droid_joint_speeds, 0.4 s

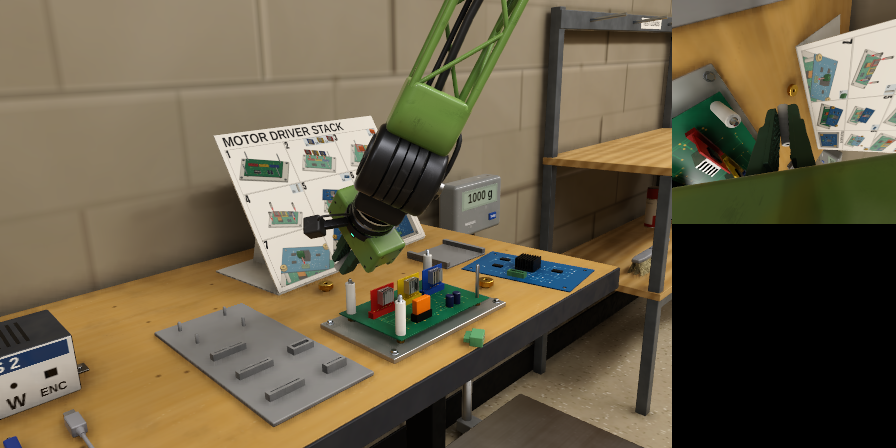R joints -15 52 101 86 -36 40, 984 109 875, 55 -45 -70, 65 -30 70, 13. Torso joints 662. Base. Camera 649 841 1157, 41 -88 -26, -91 -41 -5

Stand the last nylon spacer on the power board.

[0.07, -0.21, 0.45, -0.38, 0.21, -1.04, 1.00, 0.000, 0.000, 0.000, 0.000]
